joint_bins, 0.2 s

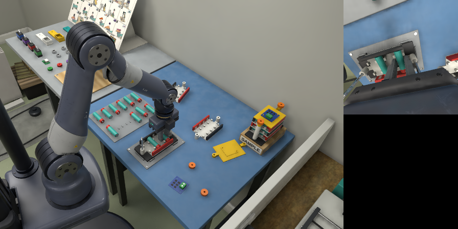R joints -6 30 103 0 47 -98, 442 42 27, 1 0 -100, 97 24 1, 22. Torso joints 519. Base. Camera 72 -612 878, 38 61 -70, 87 -49 4

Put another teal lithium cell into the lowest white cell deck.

128 126 128 128 130 128 74 128 128 128 128
